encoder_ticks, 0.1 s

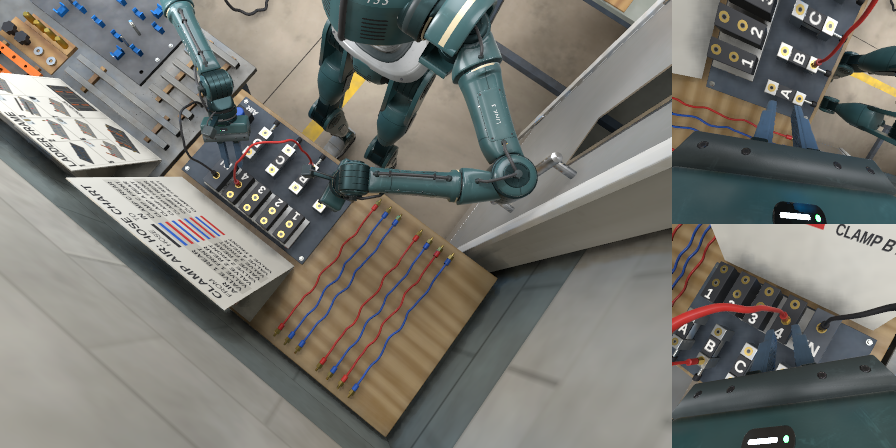R joints 67 44 -85 109 52 -51 32, 510 -82 128, 47 40 -79, 65 -76 0, 22. L joints 84 56 -89 113 94 -72 -25, 424 174 179, 2 -30 -95, -99 -16 2, 22. Torso joints 488. Base. Camera 640 366 1208, -15 -12 -98, -62 79 0
2811,2545,1086,3286,2639,1463,2410,22,3000,2687,1036,3333,3114,1224,1761,22,488,0,0,2048

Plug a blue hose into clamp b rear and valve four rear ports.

2824,2558,1092,3308,2655,1449,2403,22,3019,2670,1024,3315,3105,1169,1839,22,488,0,0,2048
